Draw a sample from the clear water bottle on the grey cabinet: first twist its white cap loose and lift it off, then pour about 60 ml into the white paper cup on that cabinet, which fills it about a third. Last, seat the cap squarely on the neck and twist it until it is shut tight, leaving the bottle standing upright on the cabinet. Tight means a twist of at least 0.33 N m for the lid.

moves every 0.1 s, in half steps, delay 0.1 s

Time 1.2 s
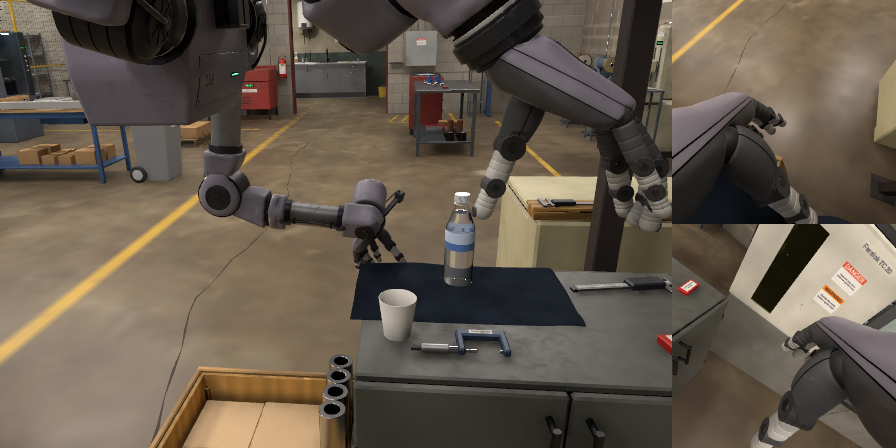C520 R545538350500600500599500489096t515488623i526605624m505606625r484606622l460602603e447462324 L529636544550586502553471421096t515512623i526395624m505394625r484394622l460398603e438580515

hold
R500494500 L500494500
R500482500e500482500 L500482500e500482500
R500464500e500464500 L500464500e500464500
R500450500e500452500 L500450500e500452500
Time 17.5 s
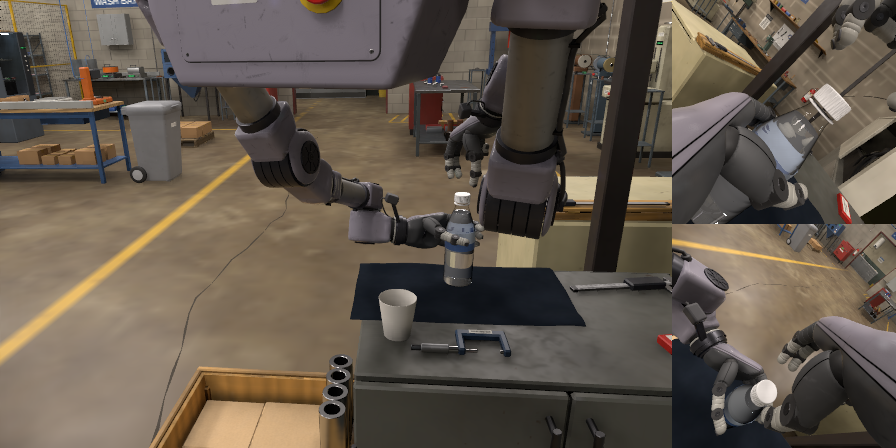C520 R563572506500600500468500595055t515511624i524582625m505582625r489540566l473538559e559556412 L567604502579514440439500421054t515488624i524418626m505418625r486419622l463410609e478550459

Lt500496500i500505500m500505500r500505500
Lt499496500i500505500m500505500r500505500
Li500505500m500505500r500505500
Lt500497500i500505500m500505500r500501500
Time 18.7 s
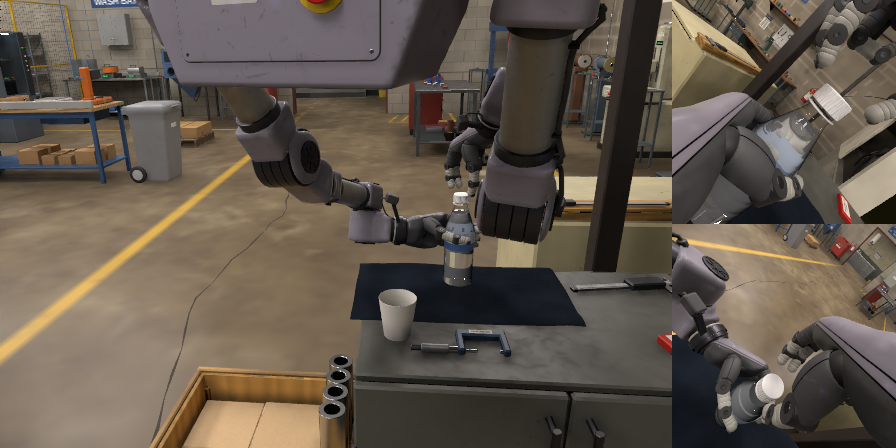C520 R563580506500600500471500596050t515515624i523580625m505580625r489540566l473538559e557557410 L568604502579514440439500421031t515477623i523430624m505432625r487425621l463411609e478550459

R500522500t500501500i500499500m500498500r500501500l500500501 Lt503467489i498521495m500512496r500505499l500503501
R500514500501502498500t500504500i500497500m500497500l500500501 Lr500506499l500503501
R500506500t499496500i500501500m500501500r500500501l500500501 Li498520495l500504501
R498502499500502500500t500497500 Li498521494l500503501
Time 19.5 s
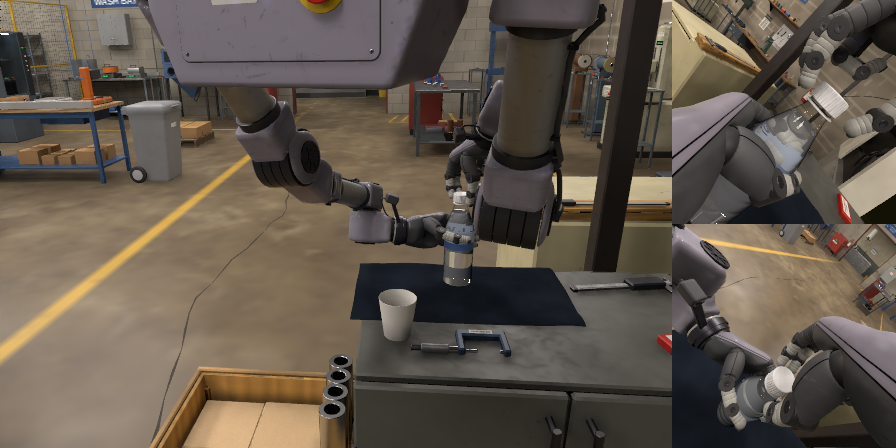C520 R563583506500600500473500596041t515519624i523575625m505575625r489540566l473538560e556558408 L568604502579514440439500421029t516475622i523430624m505433625r487426621l463412609e478550459

Rt500504500i500495500m500496500
Rt500503500i500496500m500496500
Rt500503500i500495500m500496500
Rt500503500i500501500m500496500 Lt502469490i498520495m500510496l500503501
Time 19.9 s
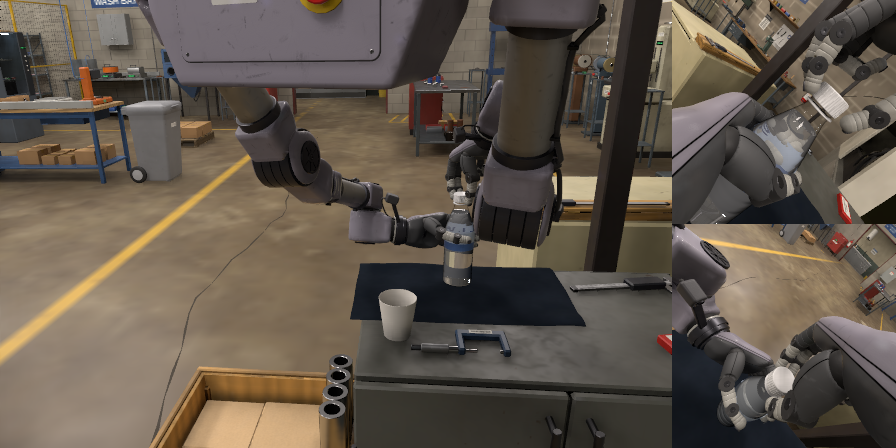C520 R563583506500600500473500596032t515523624i523571625m505570625r489540566l473538560e556558408 L568604502579514440439500421029t516475622i523430624m505433625r487426621l463412609e478550459

Rt500503500i500501500m500496500
Rt500503500m500501500
Rt500503500m500501500
Rt500503500
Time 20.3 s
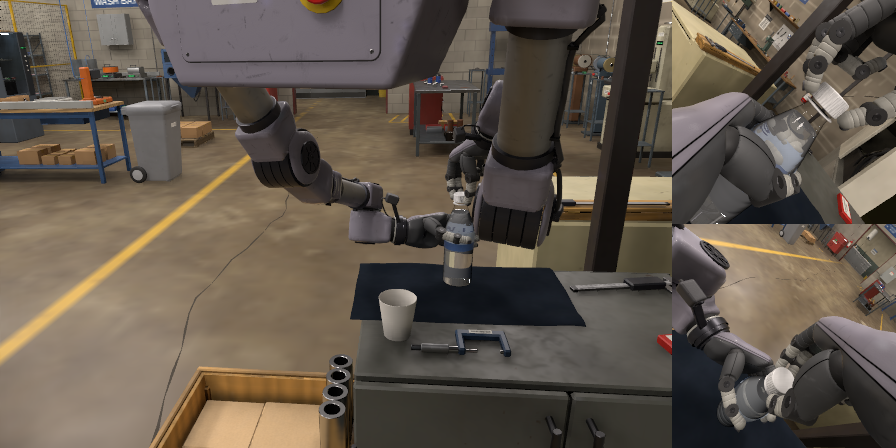C520 R563583506500600500473500596029t515527624i523572625m505570625r489540566l473538560e556558408 L568604502579514440439500421029t515476622i523430624m505433625r487426621l463412609e478550459

Rt500503500 Lt502469490l499502501
Rt500503500
Rt500507498i500495499m500496499
Rt501518494i499489497m500490496r500500497l500500498
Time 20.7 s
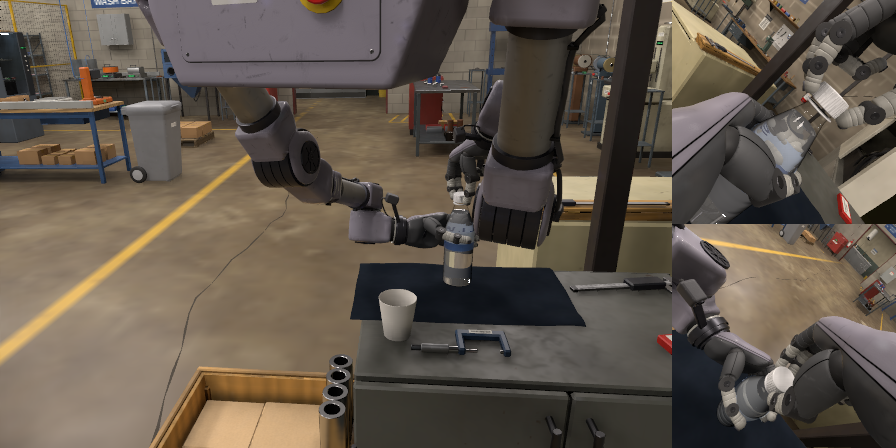C520 R563583506500600500473500596027t515529624i523571625m505570625r489540566l473538560e556558408 L568604502579514440439500421029t515476622i523430624m505433625r487426621l463411609e478550459

Rt502522492i499487497m500487496
Rt503525490i499486496m500487495r500500497l500500497
R500500500500496500500t504526490i499485496r500500497
R502500501500482500500t504527490i499484496m500486495l500500498 Lt501469490i499519495l499502500
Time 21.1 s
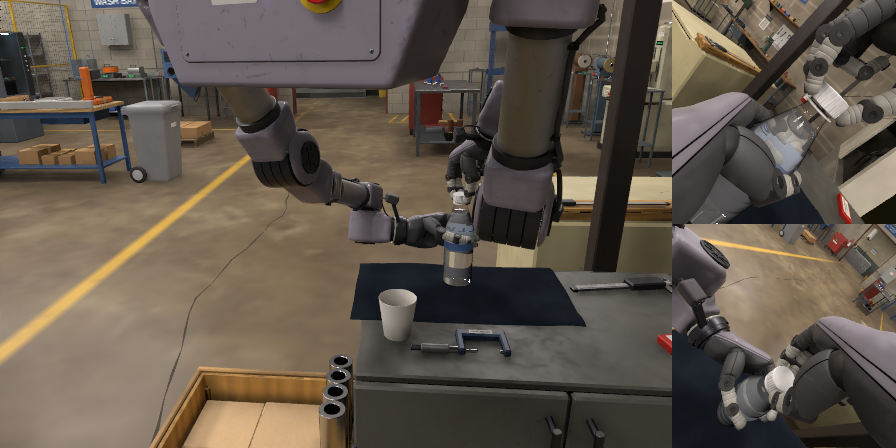C520 R563583506500600500472500596023t515531623i523570625m505568625r489540562l473538557e556558408 L568604502579514440439500421029t515476622i523430624m505433625r487426621l463411609e478550459

R502500501500468500500t504527489r500500497l500500498
R502500501500456500500t503528489i499483496r500501497l500500498
R500500500500454500500t502532486i498481495m500485494l500500498 Ll499501500
R500500500500470500500t501535483i498479493m500483493r500501497l500501498
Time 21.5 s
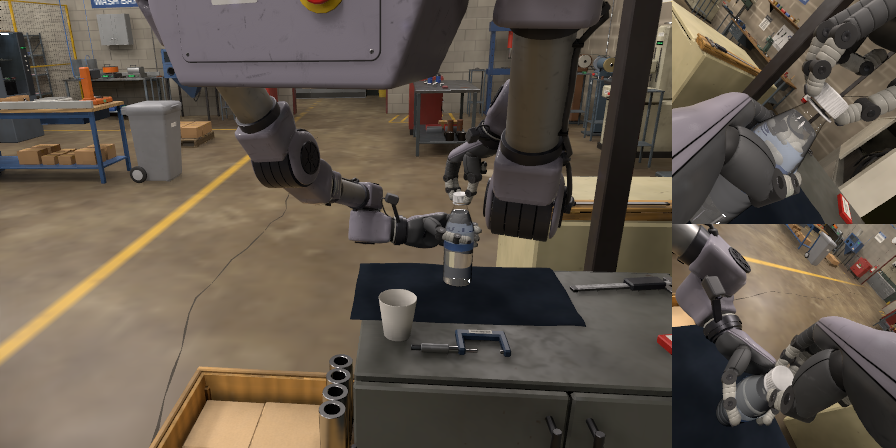C520 R563583506501600500447500585022t519531624i523570625m505567624r488541558l473538554e562556412 L568604502579514440440500420029t515476622i523431624m505433625r487427621l463411609e478551458

Rr500501498l500501498
R498500499i498478493r500501498l500501498
Rr500501499
R500500500500494500500
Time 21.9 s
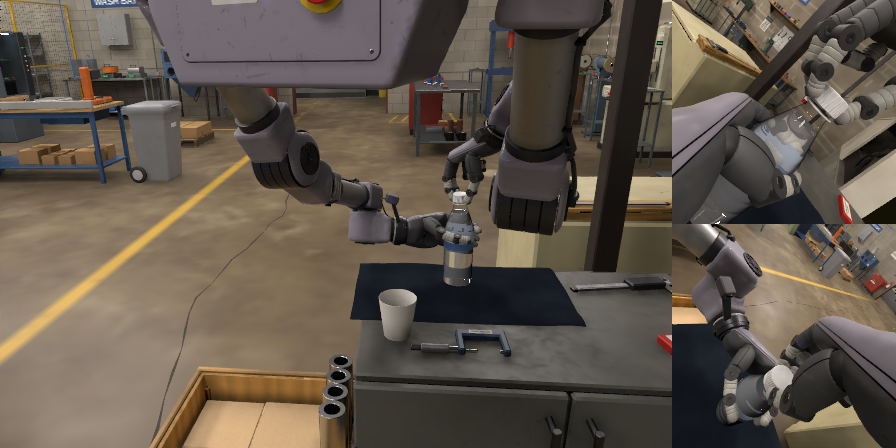C520 R563583506500600500444500583022t519532624i523570625m505567624r488542556l473539552e563555413 L568604502579514441440500420029t515476622i523431624m505433624r487427621l463411609e478551458

R500500500500480500500t498534483l500501499
R500500500500468500500
R500500500500462500500
R498500499497462501500
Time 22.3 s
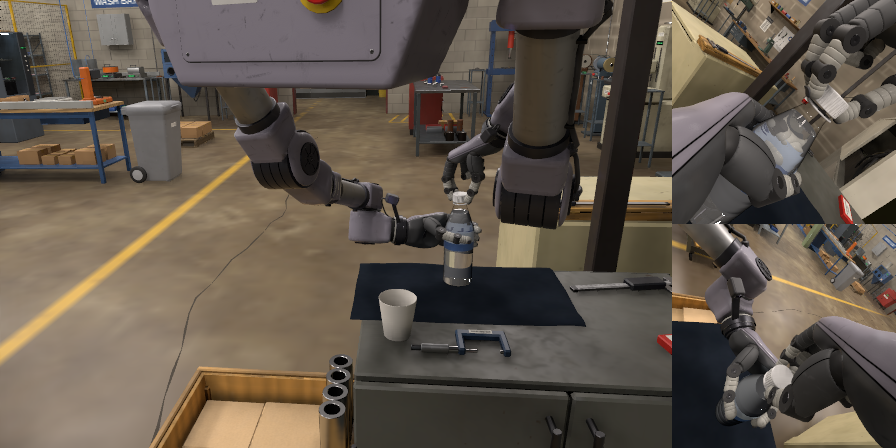C520 R563583506500600501431500572021t521532623i523571625m505566624r488543556l472540551e565553416 L568604502580514441440501420029t515476622i522431624m505433624r487427621l463411609e478551458

R498500499497474501500t494533484m500485494l500501500
R499500497500488500500 Li499517496r500506499l499500500
Rt491534484m500487494
R499500497
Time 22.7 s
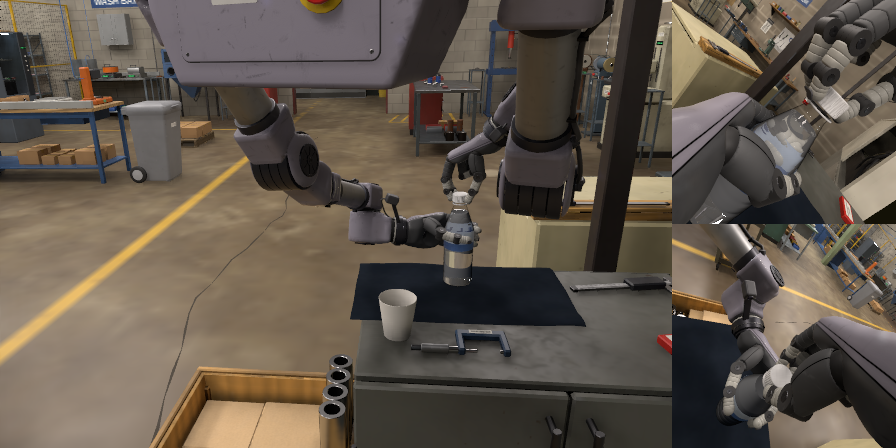C520 R563583506500600501424500565021t523532623i523571625m505565624r488543556l472540551e567552418 L568604502580514442441501419028t515476622i522431624m505434624r487427621l463411609e478551457

R498500499500492500500
R498500499498480499500t490534483
R498500499497470501500
R498500499499476502500
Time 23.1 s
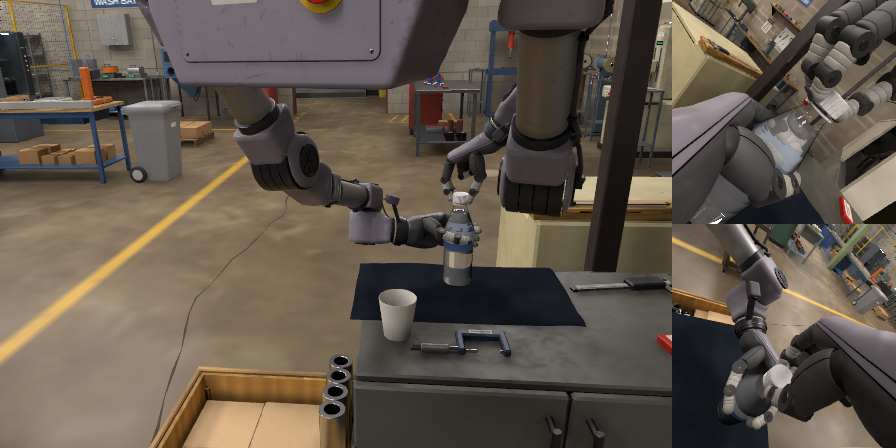C520 R563583507500600500418500557021t521532623i523571625m505566624r488543556l472541551e568550420 L568604502580514442441500419028t515476622i522431624m505435624r487427621l463410609e478551457

R499500497500488500500t490534483m500485494
Lt501470491m500506498r500506499l499501500
Rt500532485i499479494m500480492 Lt501472492l499502500
R504500502498494499500t510531486i499482494m500479491
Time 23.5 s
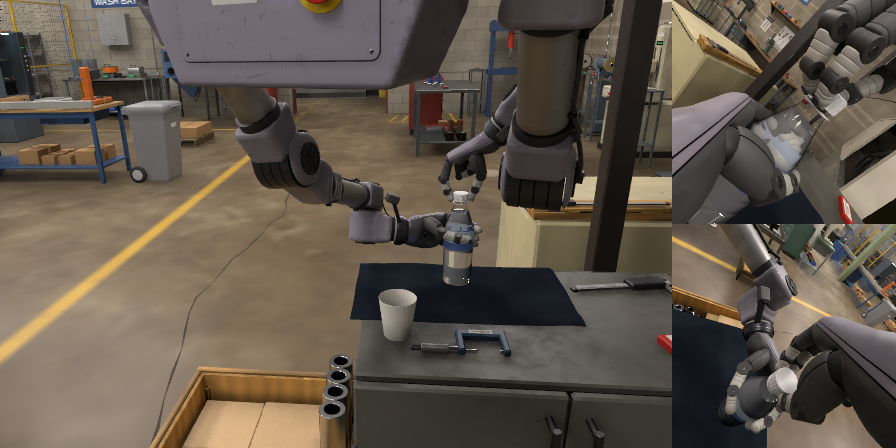C520 R562583506499600500415499553020t502533622i522567625m505570625r488543556l472541551e568550421 L568604502579514440440500420026t515474622i522431624m505436624r487428621l463410609e478550458

R505500503499480497500
R505500503499468497500t514532486
R504500502501476498500
Rt512534485
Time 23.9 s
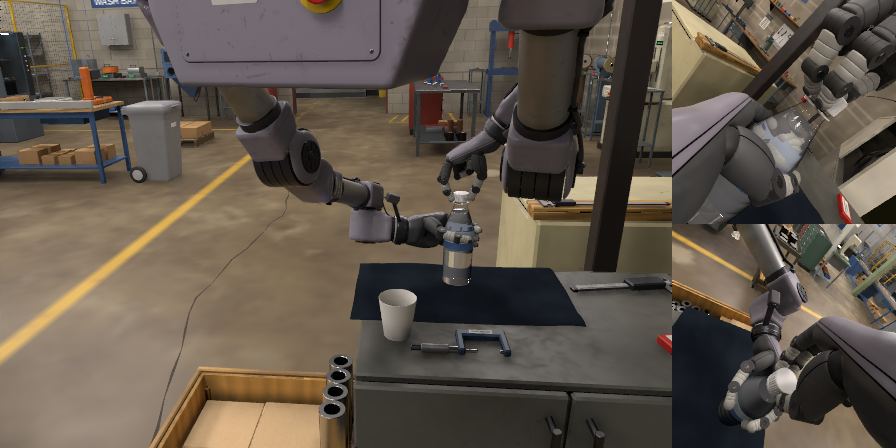C520 R563583506499600500408499538022t507531623i522568625m505569625r488543556l472541551e569547425 L568604502579514440439500421026t515475622i522431624m505436624r487428621l463410609e478550459

Lr500506498l499501500
hold
R502500501498496499500t508525490i499487496m500486495
R502500501498480499500t502508498i500496499m500496499
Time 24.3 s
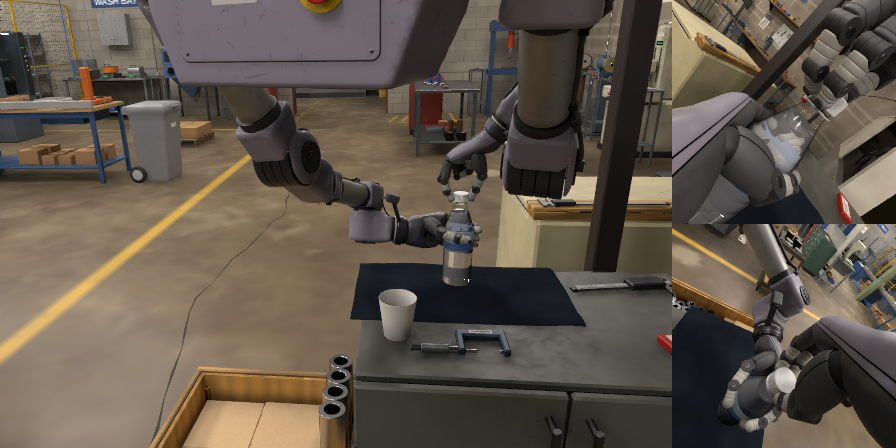C520 R563583506499600500407499537022t509531623i522568625m505569625r488543556l472541551e569546425 L568604502578514440439500421026t515475622i522431624m505436624r487428621l463410609e478550459

R503500504499458497500t499500500i500500501m500501500
R501500503501434498500t498500500i500499500
R501500503500416500500t498500500i500499500
R499502502498410499500
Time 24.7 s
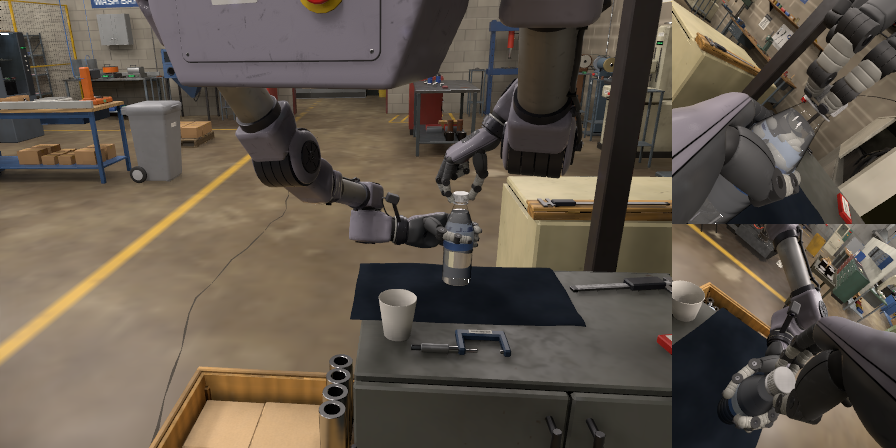C520 R563583507500600500400500495026t508529624i523571626m505570625r488543556l472541551e572537435 L568604502579514440439500421026t515475622i522431624m505436624r487428621l463410609e478550459

R499500502498412499500t500501499i500498499
R499498502498426499500
R499498502500444500500
R500498500500470500500t507503501m500499500r500498510l501497508
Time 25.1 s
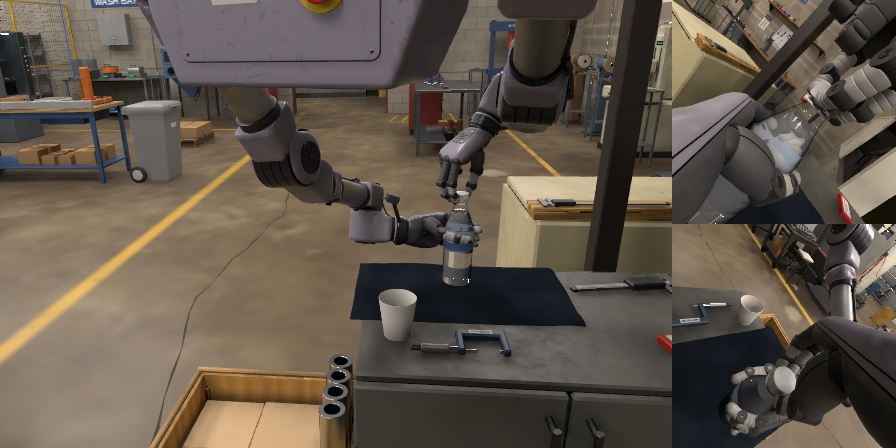C520 R563583507500600500416500445026t508529623i523571625m505570625r488543556l472541551e572522448 L568604502579514440439500421026t515475622i522431624m505436624r487428621l463410609e478550458

Rt508511498i500494499m500495498r500498508l501497506
Rt507519495i499490498m500491497r500499503l500499503
R500500500t504521493i499488498m500491497r500500497l500500498
Rt502518495i499490498m500493498
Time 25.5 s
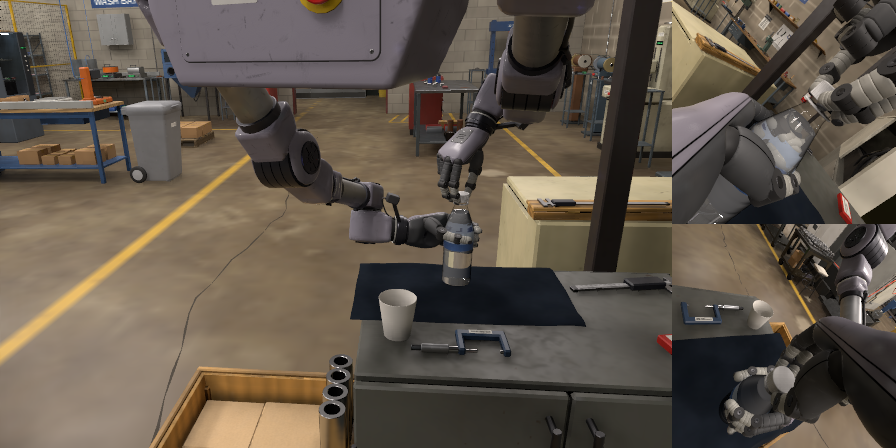C520 R563583507500600500419500441023t512531623i523570625m505568624r489541561l473538556e572520449 L568604502579514440439500421026t514475622i522432624m505436624r487428621l463410609e478550458

Rt502511497i500493499m500496499r500500499l500500499 Li499516497m500505498l499500500
R500500496t501503499i500498499m500499499r500500501l500500501
R499500493500502500500t501499500i500501500m500500499r500500502
R499500493m500501500
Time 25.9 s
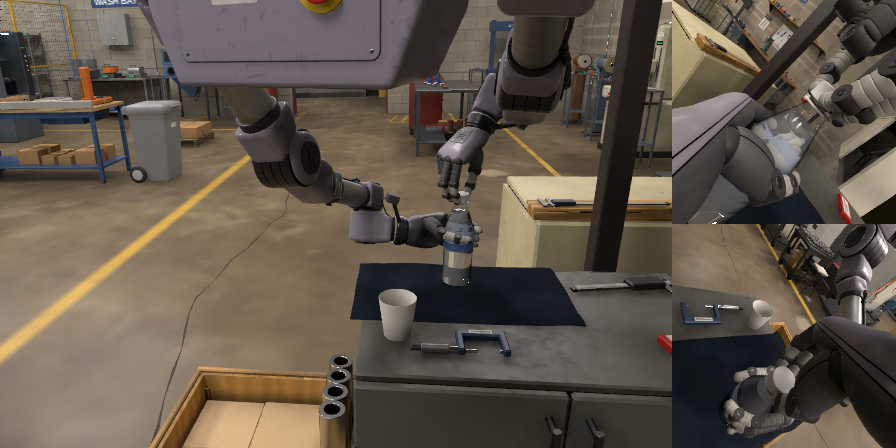C520 R562583507500600500419500442026t511529624i523570625m505569624r489540561l473538556e571522448 L568604502579514440439500421027t514475622i523431624m505436624r487428621l463409608e478551458

R499500497500506500500t501500500i500501500
R499500497500524500500t501500500i500502500m500501500
R499500497500546500500t502498500i500504500m500503500
R499502497500570500500t503491500i501507500m500507500r500500501l500500501
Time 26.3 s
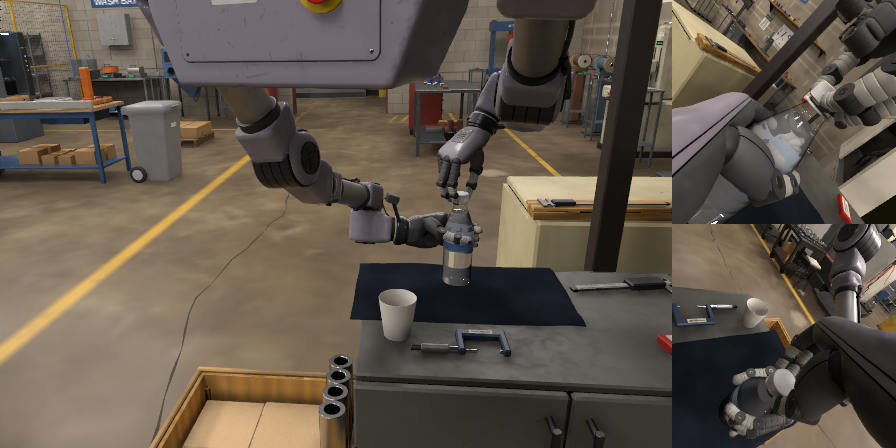C520 R562583506500600500410500456030t511526624i523573625m505571624r489541562l473538556e571528444 L568604502579514440439500420026t514475622i523431624m505436624r487428621l463409608e478551458

R500502500500586500500t504489500i500505500r500500503l500500503
R501502498500596500500t503492500i500502500m500504501
R498500499502596501500t502497500i500499500m500500501r500500502l500500502
R498500499502596501500r500500501
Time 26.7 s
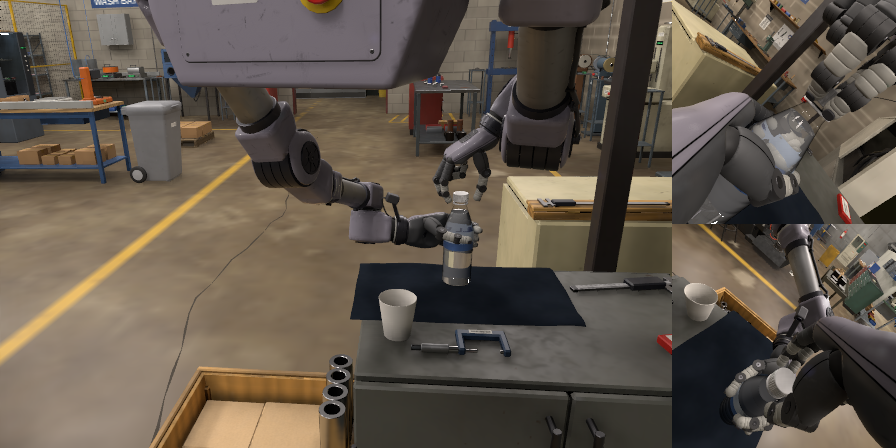C520 R563583506501600500402501518045t515517624i523577625m505577625r489540565l473538559e570543430 L568604502579514440439500421026t514475622i523431624m505436624r487428621l463409608e478550458

R498500499502596501500l500500501
R498500499502596501500
R498500499502592501500t500502500i500498500m500498500 Lt503472492
R498500499502576501500t500506500i499495500m500495500
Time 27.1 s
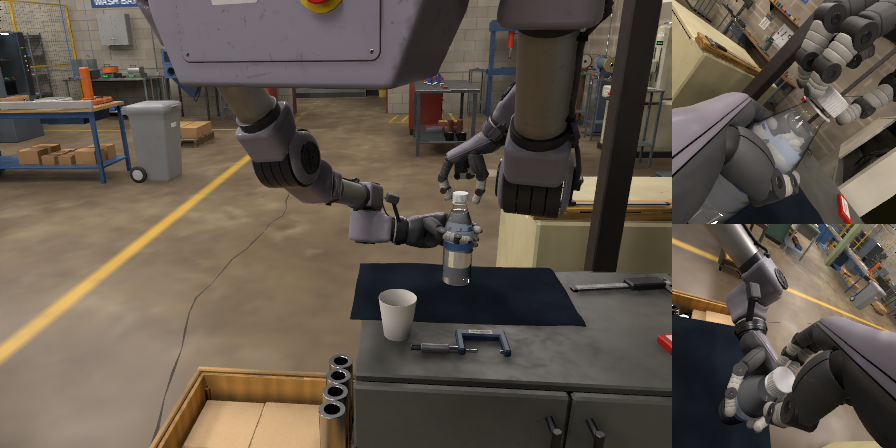C520 R563583506500600500434500575044t515517624i523576625m505575626r489540565l473538560e564553416 L568604502579514440439500421026t514475622i523431624m505436624r487428621l463409608e478550458

R498500499502556501500t500509500m500495500
R499500502500530500500t500504500i500495500m500495500
R499500502500512500500t500503500i500495500m500495500
R500500500t500503500i500495500
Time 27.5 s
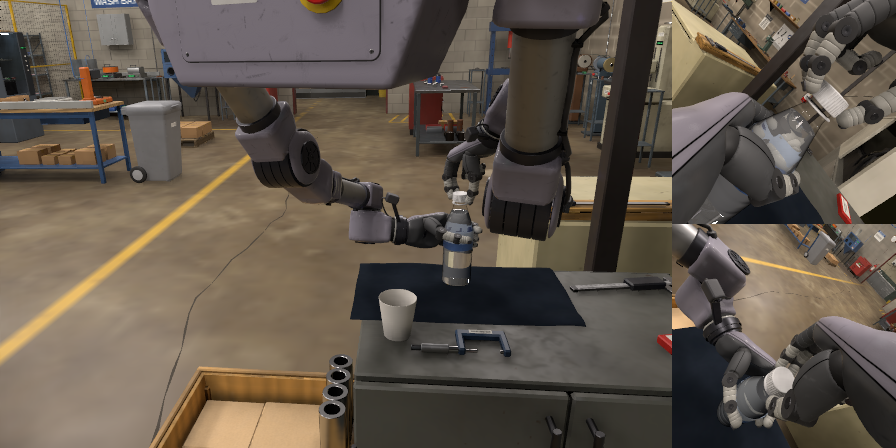C520 R562583506500600500456500590031t515524624i523570625m505569626r489540565l473538560e560556411 L568604502579514440439500421026t514475622i523431624m505436624r487428621l463409608e478550458

Ri500501500
Ri500498500m500497499
Rt501511497i499493498m500493497r500500498l500500498
Rt502519494i499488497m500489496r500500497
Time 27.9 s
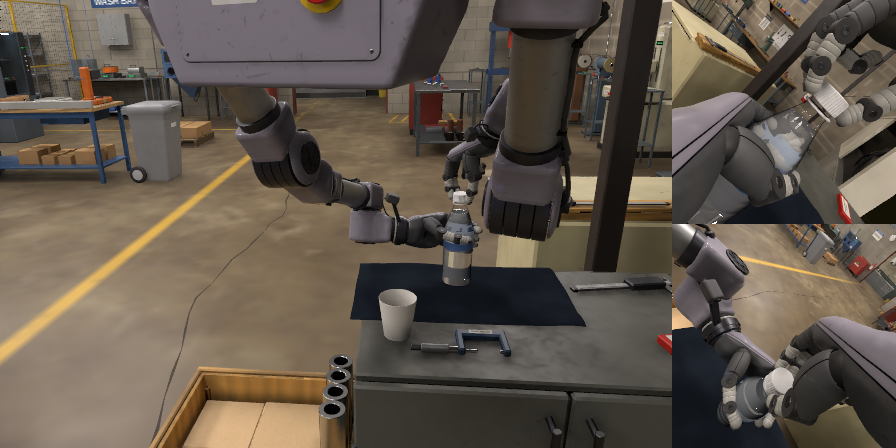C520 R562583506500600500456500590026t515527624i522569625m505567625r489540565l473538559e560556411 L568604502579514440439500421026t514475622i523431624m505436624r487428621l463409608e478551458

R500500500500494500500t501514496i499491498m500492497l500500497
R500500500500476500500t501514496i499491498m500492497r500500497
R500500500500454500500t501513496r500500497l500500498
R500500500500430500500t501512497l500500498
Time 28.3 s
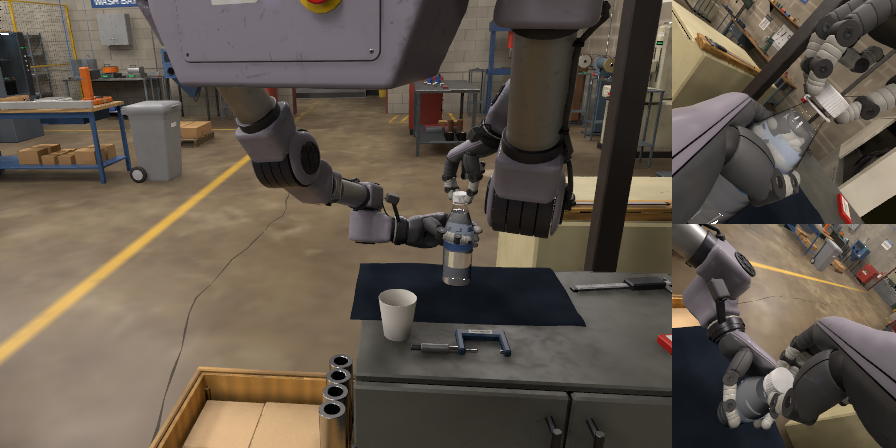C520 R562583506500600500442500582024t515528623i522569625m505566625r489541561l473538556e563555414 L568604502579514440439500420026t514475622i523431624m505436624r487428621l463409608e478551458

R500500500498414499500i499492498m500493498r500501497l500500498
R500500500498406499500t501513496i499491497m500492497l500500498
R501500498500406500500t502515495r500501497l500501498
R501500498500406500500t502514496i499491498l500501498
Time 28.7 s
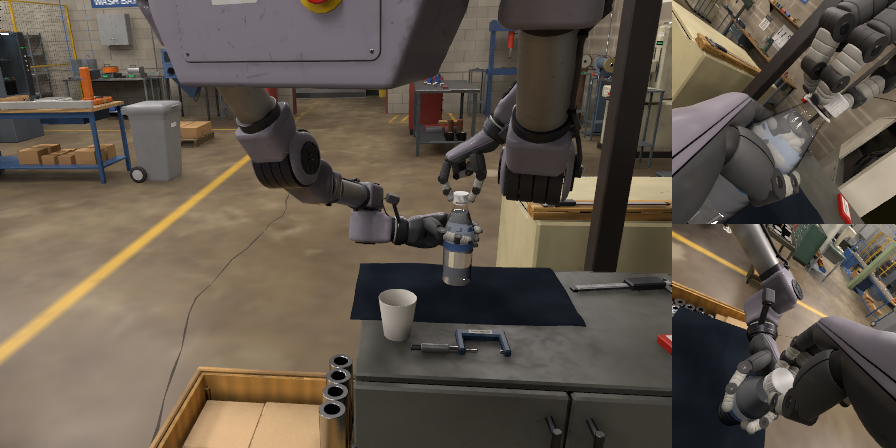C520 R562583506500600500405500530024t515528623i522568625m505566625r488542558l473538554e569545427 L568604502579514440439500420026t514475622i523431624m505436624r487428621l463409608e478551458

R500500500498406499500t502516495m500492497r500501498l500501498
R498500499498406499500t502518495i499489498m500490497
R501498498498408499500i499489497r500501499l500501499
R501500498500424500500i499490497m500491497l500501499
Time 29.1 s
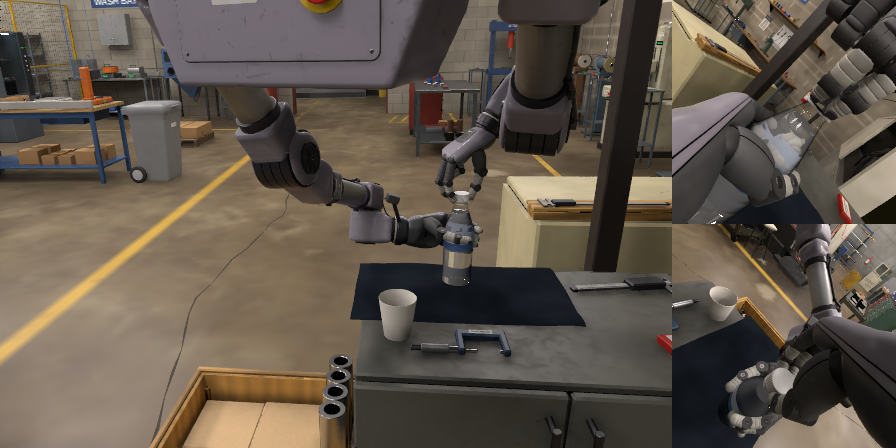C520 R562582506500600500406500465024t515528624i522567625m505566625r488543556l472539552e571531442 L568604502579514440439500420026t514475622i523431624m505436624r487428621l463409608e478551458

R501500498500444500500t502513497i500493499m500494498
R501500498498470499500t501504499i500498500m500498499 Li499518496m500504499r500507498l500499500
Rt501500500i500501500m500501500l500499501
Ri500501500
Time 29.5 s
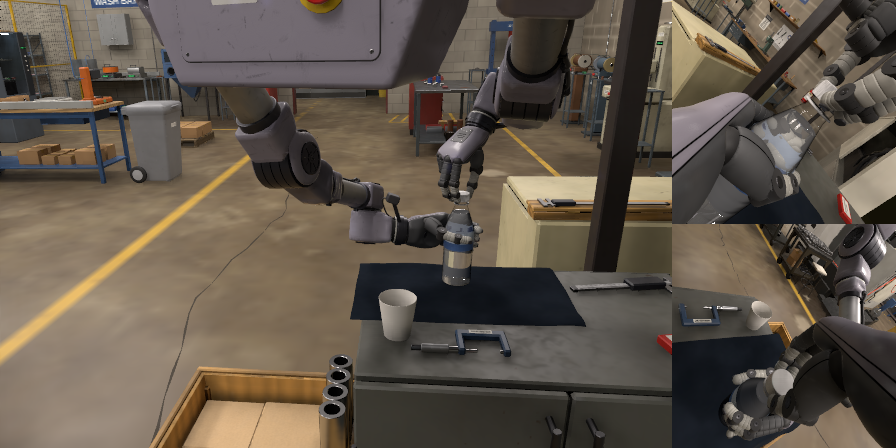C520 R562582506500600500419500442026t515526624i522568625m505566625r488543556l472540551e571523447 L568604502579514440439500420027t514475622i523431625m505436624r487428621l463408608e478551458

R500502500500506500500t500500499i500501500m500501500 Lt504472492r500506498l500498499
R500502500500524500500i500502500m500501500 Lt504471491i499518495m500506497r500507497l500501500
R500502500503546499500t500498500i500504500m500503500 Li499518495r500507497l501507502
R500502500503570499500t501493501i501507500m500509500r500498504l500499502
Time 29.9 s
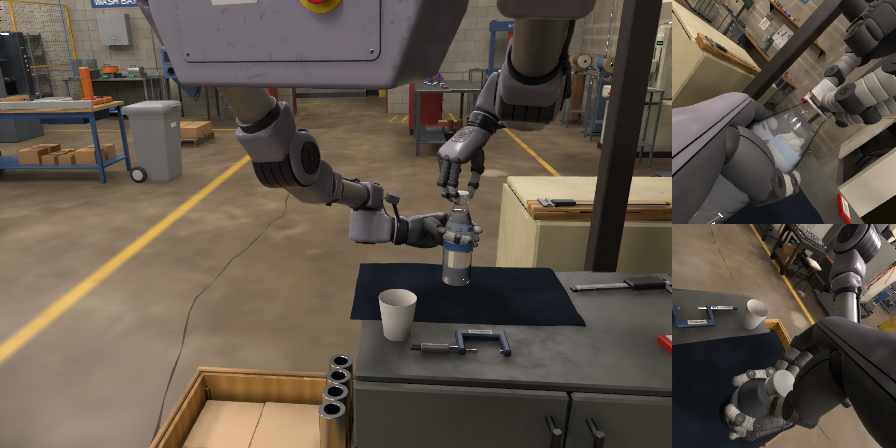C520 R562582506500600500411500455030t514525623i523570625m505569625r488543556l473539552e571528444 L568604502579514440439500420025t515474622i522431624m505436624r487428620l463410608e478550458

R500502500502588501500m500510500r500499505l500499505 Lt503472492i499517496m500505498r500506498l501506502
R500502500500596500500m500506500r500499505 Li499517496r500506498l500501500
R498500499502594501500m500501500r500499506l500500505
R498500499502596501500t500499500
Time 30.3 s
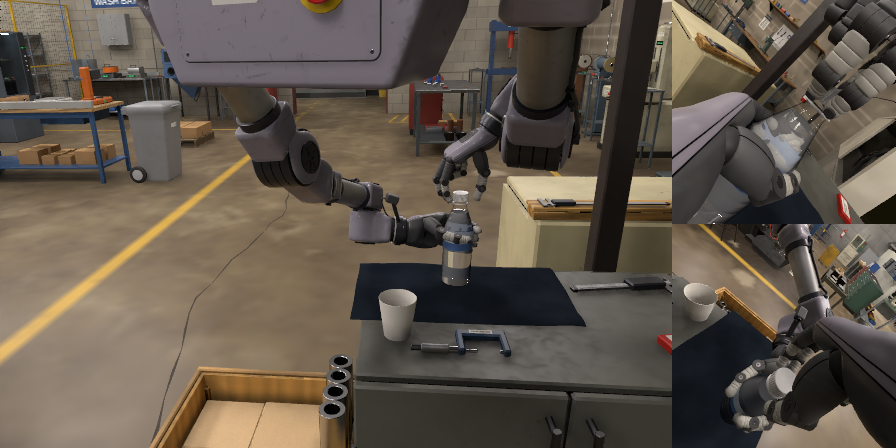C520 R563582506501600500402501518044t515518624i523576625m505578625r489541562l473538557e570543430 L568604502579514440439500421025t515474622i522431624m505436624r487428620l464413609e478550459

R498500499502594501500r500499504
R498500499502596501500m500499500
R498500499502590501500t500502500i500498500m500498500
R498500499502576501500t500505500i500495500m500495500
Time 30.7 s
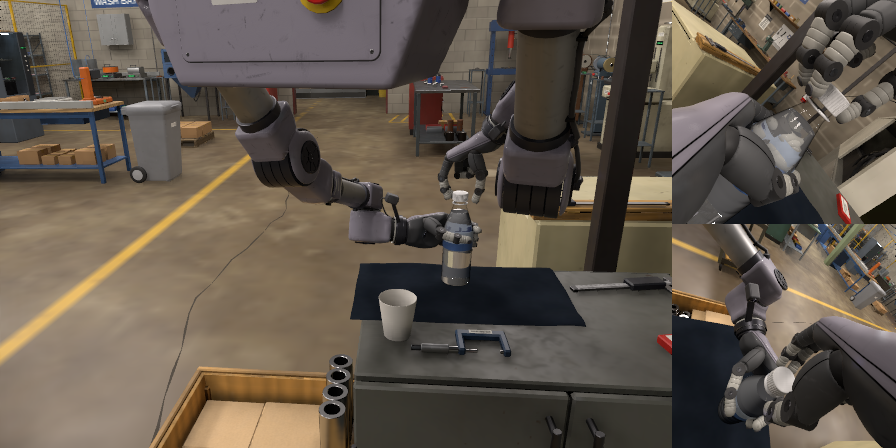C520 R562582506500600499434501575043t515518624i523576625m505576625r489540566l473538559e564554416 L568604502579513440439500421025t515474622i522431624m505436624r487428620l464413609e478550459

R499500502502556501500m500495500
R500500500502530501500t500504500i500495500m500495500
Rt500504500i500495500m500495500
R500500500t500504500i500499500m500495500
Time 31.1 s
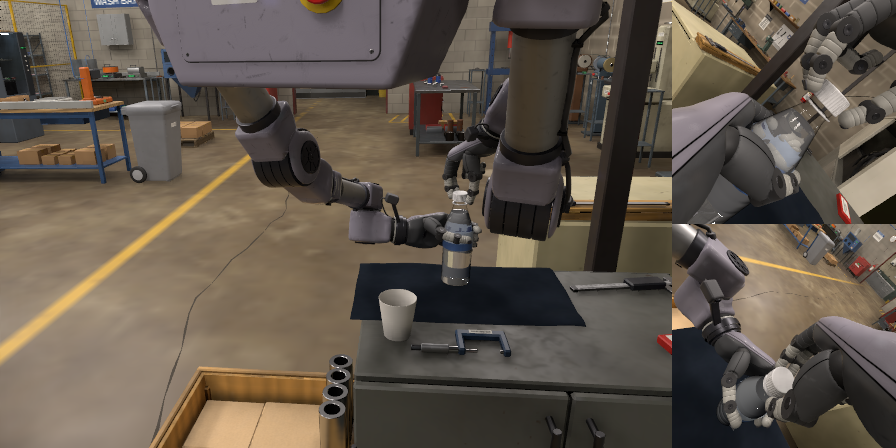C520 R562582506500600500456500590032t515523624i523571626m505570625r489540566l473538559e560556411 L568604502579514440439500421025t515474622i522431624m505436624r487428620l464413609e478550459

Rt500501500i500499500m500499500
Rt501508498i500494498m500496498r500500499
Rt502518494i499489497m500491496r500500497l500500498 Li499516497m500504499r500506498l499501500
Rt502525491i499485496m500488495 Lr500506498l499501500
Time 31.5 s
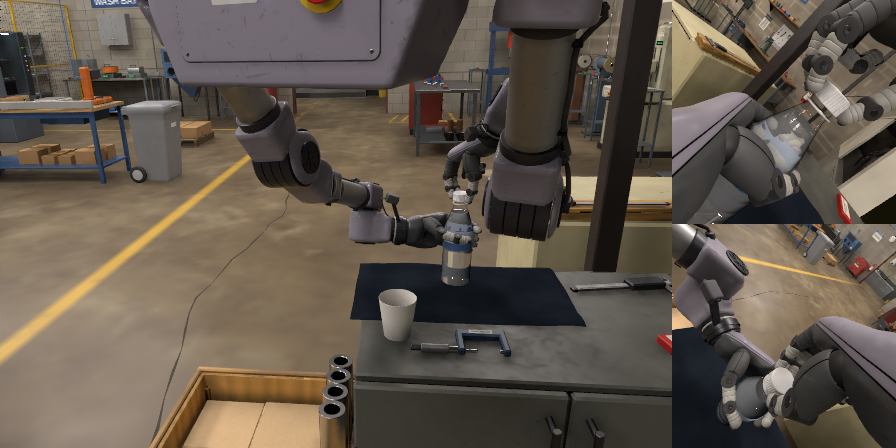C520 R562582506500600500456500590025t515528624i522569625m505567625r489540565l473538559e560556411 L568604502579514440439500421026t515474622i522431624m505436624r487428620l464413609e478550458

R500500500500496500500t502525491i499485496m500488495r500500497l500500498 Li499517496r500506498l499501500
R500498500500478500500t503525491i499483495m500486495r500500497l500500498 Lt504472492i499518495m500505498r500506498l499501500
R500498500498454499500t503524491m500487495l500500498 Li499518495r500506498l499501500
R500498500498430499500t503523492i499485496m500488496r500500497l500500498 Li499517496r500506498l498501500
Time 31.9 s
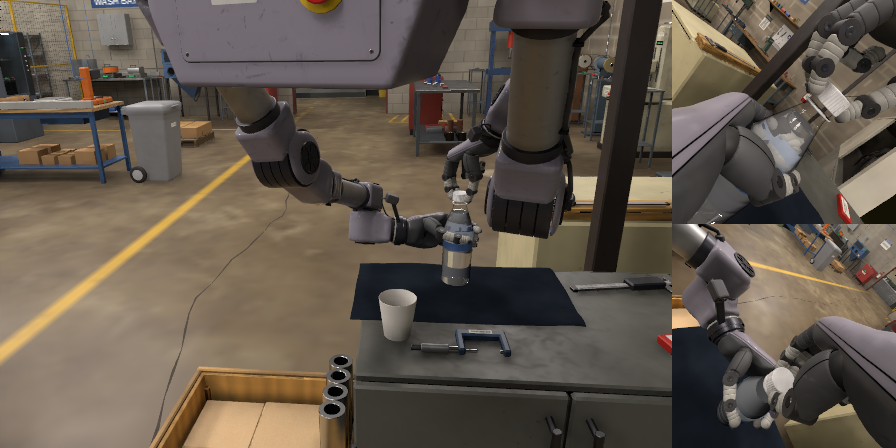C520 R562582506500600500442500582023t515529623i522568625m505566624r489540561l473538556e563555414 L568604502579514440439500420025t515474622i522431624m505436624r487428620l464414609e478550458

R500496500500414500500t502520494i499487497m500490497l500500498 Li499516497r500506498l498501500
R500496500500406500500t502517495i499488497m500491497r500501497l500501498 Li499516497r500506498l498501500
R500496500500404500500t501514496i499490498m500493498l500501498 Li499517496r500506498l498501500
R500496500498404499500t501511497i499492498m500495498r500501498l500501498 Li499518496r500506498l498501500
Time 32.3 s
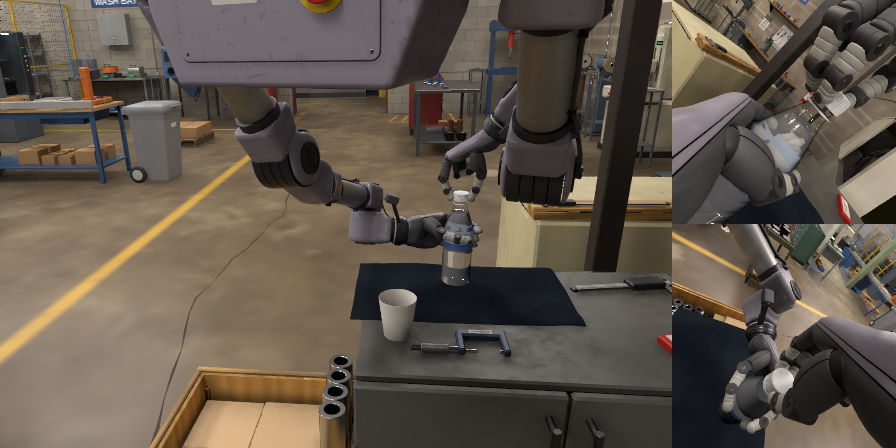C520 R562582506500600500405500531024t515528624i522568625m505566625r488541558l473539553e569546427 L568604502579514440439500420026t515474622i523431624m505436624r487428620l464414609e478551458

R500494500498404499500t501508498i500494499m500496499r500501499l500501498 Li499518496r500506499l498501500
R500494500498404499500t501507498i500495499m500497499r500501499 Li499518496r500506499l498501500
R500494500500408500500r500501499l500501499 Li499518496r500506499l498501500
R500494500500424500500r500501499 Li499518496m500504499r500506498l498501500
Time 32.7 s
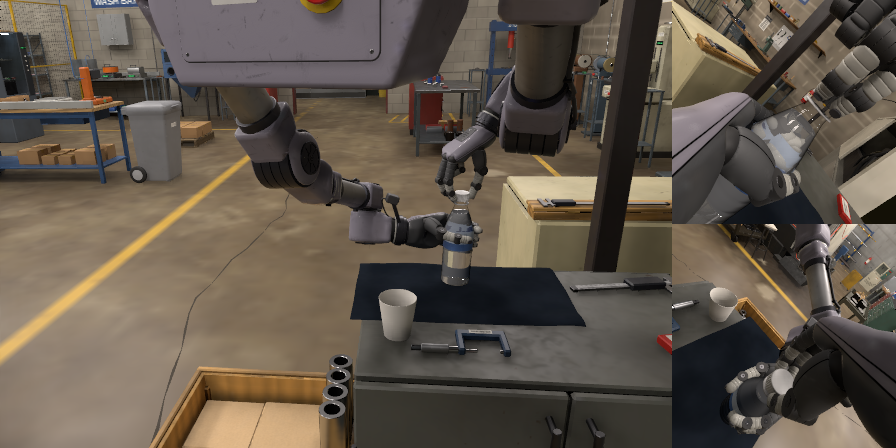C520 R562582506500600500406500465025t515527624i522568625m505566625r488542556l472540551e571531442 L568604502579514440439500420026t515474622i523431624m505436624r487428620l464415609e478551458

R500494500498444499500t501509498 Lt503471491i499518495m500504498r499506498l501505501
R500494500498470499500t501511497i500494498m500496498
Rt501513497i499493498m500495498
Rt501514496 Lt503472492i499516497r499506498l500502500
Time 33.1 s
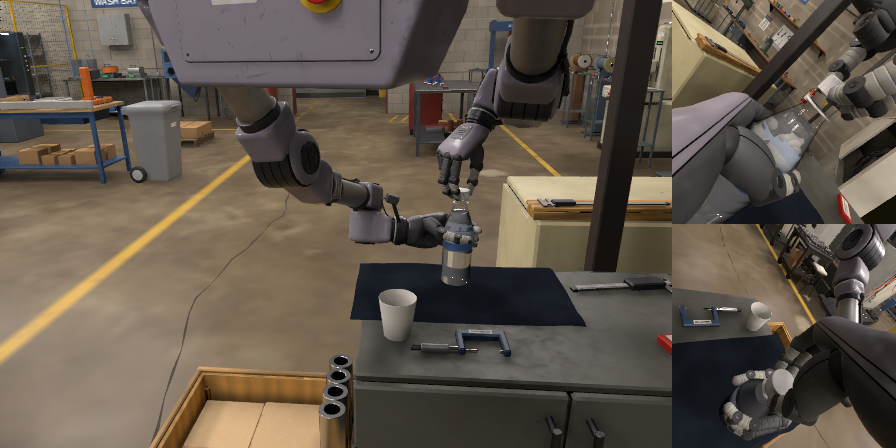C520 R562581506500600500419500442025t515527624i522567625m505566625r488543556l472540551e571523447 L568604502579514440439500420025t515474622i522432624m505437623r487428620l464417609e478551458

Rt502516495i499492498m500494498
Rt502517495m500493498
R501502498t503518495i499491498m500492498 Li499518496m500504499r499506498l500502500
hold
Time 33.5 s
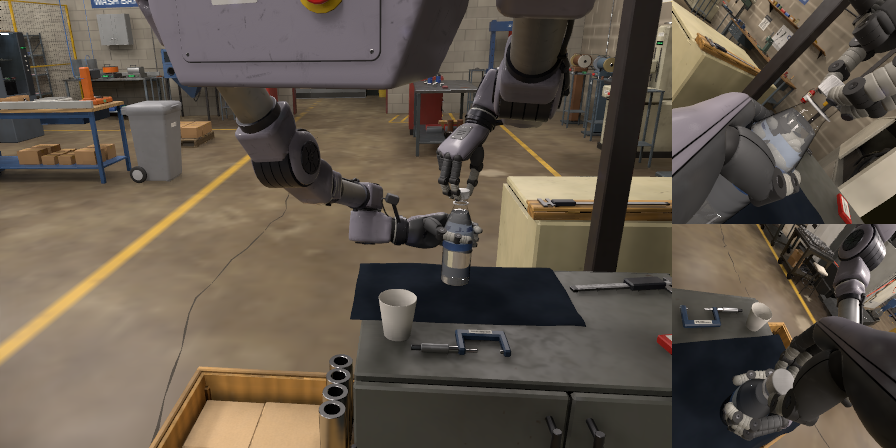C520 R562581506500600500419500442024t515528624i522567625m505566625r488543556l472540551e571523447 L568604502579514440439500420026t515474622i523430624m505436624r487428620l464417609e478550458

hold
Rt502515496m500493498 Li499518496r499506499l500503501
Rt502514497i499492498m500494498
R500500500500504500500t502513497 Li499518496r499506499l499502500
